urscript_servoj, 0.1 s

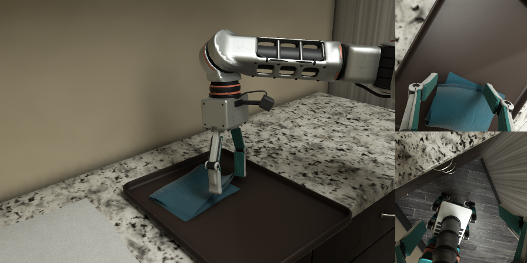R joints 124 7 -98 95 -89 102 -158, 418 29 1159, 0 0 -100, 51 -86 0, 144. L joints 82 -10 85 105 47 119 109, 373 584 961, -17 -3 -99, -90 42 14, 98. Torso joints 322. Camera -339 528 1376, 91 15 -39, 14 -99 -5
servoj([2.1574, 0.1253, -1.7033, 1.6616, -1.5520, 1.7825, -2.7634]) # right
rq_move(0) # right
servoj([1.4307, -0.1789, 1.4754, 1.8390, 0.8141, 2.0790, 1.9086]) # left
rq_move(81) # left
set_torso([0.322])

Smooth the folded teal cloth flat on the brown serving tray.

servoj([2.1584, 0.1256, -1.7029, 1.6614, -1.5515, 1.7835, -2.7642]) # right
servoj([1.4321, -0.1890, 1.4822, 1.8465, 0.8568, 1.9766, 1.7999]) # left
rq_move(56) # left
